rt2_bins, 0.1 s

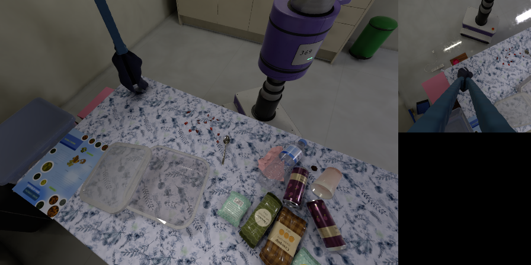R 4 -862 271, 0 0 -100, 98 20 0, 3. Camera 794 -712 720, -52 10 -85, 27 96 -5

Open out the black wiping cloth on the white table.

0 128 128 128 128 128 128 247
